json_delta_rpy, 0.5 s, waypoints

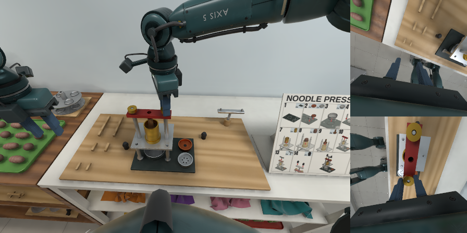R 446 -8 263, 0 0 -100, 98 18 0, 27. L 401 311 243, 1 0 -100, 3 -100 0, 42. Base. Camera 112 -7 538, 73 -7 -68, -9 -100 0

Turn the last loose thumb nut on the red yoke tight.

{"right": {"position": {"x": -0.4, "y": -0.1, "z": -1.1}, "rotation": {"roll": -0.1, "pitch": 0.1, "yaw": 26.2}, "grip": 0.38}, "left": {"position": {"x": 0.1, "y": 0.0, "z": -0.2}}, "base": {"forward": 0.0, "left": 0.1, "turn_left": 0.0}}
